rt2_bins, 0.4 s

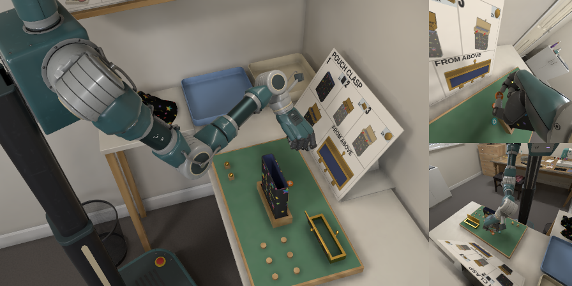R 571 -225 149, 1 0 -100, 12 -99 0, 8, tips 18 30 107, 18 62 108, 7 44 64, -10 41 58, -22 41 53. Base. Camera -58 -823 1066, 34 61 -72, 82 -57 -9

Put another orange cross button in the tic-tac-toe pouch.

0 104 125 168 128 128 140 255 128 128 128 128 128 128 128 128 128 128 128 128 128 128 128 128 128 128
